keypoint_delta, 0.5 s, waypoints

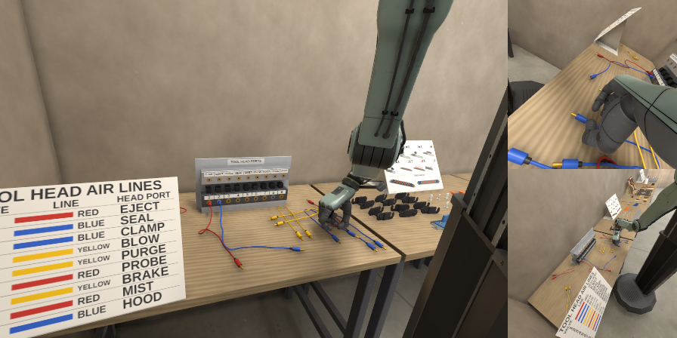R 317 458 708, 4 99 -15, -96 0 -28, 9, tips 22 36 129, 24 77 131, 8 52 89, -13 48 80. Base. Camera 491, 2 32 95, 100 -6 0

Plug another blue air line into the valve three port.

R502533491500501499500501499t500500500i500500500m500500500r500500500
